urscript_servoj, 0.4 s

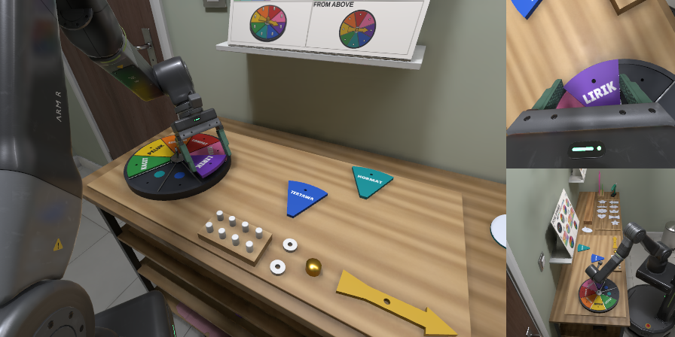R joints -69 52 78 -18 75 155, 348 399 62, 13 -48 -87, -98 -21 -3, 94. Torso joints 405. Base. Camera 241 -153 444, 30 73 -61, 91 -41 -5
servoj([-1.2052, 0.8993, 1.3686, -0.3054, 1.3126, 2.7120])
rq_move(36)
set_torso([0.405])
set_base([0.000, 0.000, 0.0000])

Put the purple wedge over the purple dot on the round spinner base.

servoj([-1.2070, 0.9154, 1.3716, -0.2979, 1.2875, 2.7145])
rq_move(56)
